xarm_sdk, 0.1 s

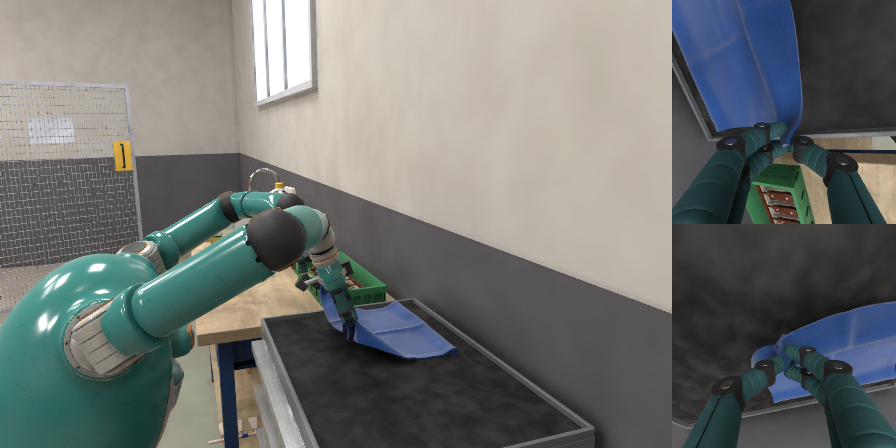R 527 -83 1048, 33 0 -94, 19 98 7, 0, tips 0 -7 146, 12 8 148, -12 7 145. L 532 139 1057, 36 -1 -93, -89 30 -35, 0, tips 0 7 145, 12 -4 147, -12 -1 147. Camera 203 -1064 1469, 28 94 -19, 96 -29 -2
right.set_servo_cartesian([527.2, -82.7, 1048.2, 176.0, 19.1, 167.6])
right.set_gripper_position(0)
right.move_thumb(0.0, -6.6, 145.6)
right.move_index(11.5, 7.5, 148.4)
right.move_middle(-11.5, 6.6, 145.5)
left.set_servo_cartesian([532.2, 139.2, 1056.6, -159.5, 5.4, -106.4])
left.set_gripper_position(0)
left.move_thumb(0.0, 6.5, 144.9)
left.move_index(11.5, -4.4, 146.6)
left.move_middle(-11.5, -1.3, 146.5)

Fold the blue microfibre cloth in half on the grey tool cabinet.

right.set_servo_cartesian([489.5, -83.1, 1028.5, 177.3, 14.0, 167.1])
right.move_thumb(0.0, 17.8, 131.9)
right.move_index(11.5, -15.5, 137.1)
right.move_middle(-11.5, -9.4, 137.9)
left.set_servo_cartesian([494.7, 138.8, 1035.8, -164.4, 5.1, -110.8])
left.move_thumb(0.0, -16.3, 132.3)
left.move_index(11.5, 14.4, 137.2)
left.move_middle(-11.5, 17.3, 136.2)
